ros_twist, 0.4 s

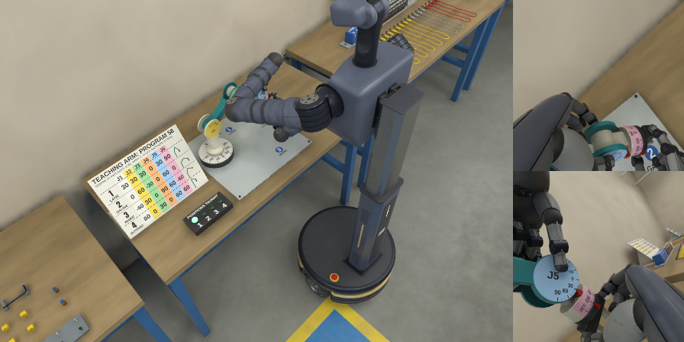R 564 5 986, 99 -6 -15, 2 -88 47, 31, tips 14 13 124, 14 76 125, 6 44 69, -10 40 62, -21 40 56. L 572 38 1068, 0 12 -99, -100 -2 0, 23, tips 15 -21 124, 15 -73 125, 6 -45 62, -10 -43 56, -22 -42 51. Base. Camera -571 951 2232, 52 -38 -77, -67 -74 -9

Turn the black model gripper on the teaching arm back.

right_twist: {linear: {x: 0.003, y: 0.015, z: -0.009}, angular: {x: 0.26, y: 0.36, z: 0.72}}
right_gripper: {position: 0.016}
right_thumb: {thumb_x: 0.000, thumb_y: 0.000, thumb_z: 0.000}
right_index: {index_x: 0.000, index_y: 0.000, index_z: 0.000}
right_middle: {middle_x: 0.000, middle_y: 0.000, middle_z: -0.011}
right_ring: {ring_x: 0.000, ring_y: 0.002, ring_z: -0.010}
right_little: {little_x: -0.003, little_y: 0.004, little_z: -0.007}
left_twist: {linear: {x: 0.000, y: 0.000, z: 0.000}, angular: {x: 0.00, y: 0.00, z: 0.00}}
left_gripper: {position: 0.008}
left_thumb: {thumb_x: 0.000, thumb_y: 0.000, thumb_z: 0.000}
left_index: {index_x: 0.000, index_y: 0.000, index_z: 0.000}
left_middle: {middle_x: 0.000, middle_y: 0.000, middle_z: 0.000}
left_ring: {ring_x: 0.000, ring_y: 0.000, ring_z: 0.000}
left_little: {little_x: 0.000, little_y: 0.000, little_z: 0.000}
cmd_vel: {linear: {x: 0.000, y: 0.000}, angular: {z: 0.000}}
